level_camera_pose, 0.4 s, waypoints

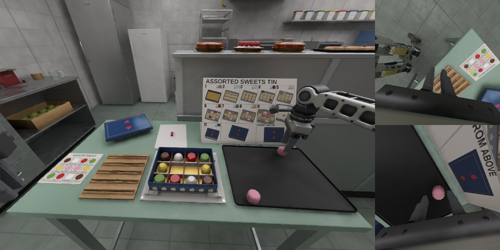R 398 355 408, 0 100 0, 38 0 93, 46. L -336 237 146, 0 100 0, -44 0 90, 16. Base. Camera 1269, 0 54 84, 100 0 0
R599589352500600500538500593046 L416559286500600500456500590016 B500500500

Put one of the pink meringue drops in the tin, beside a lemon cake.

R600593352501600500538500593046
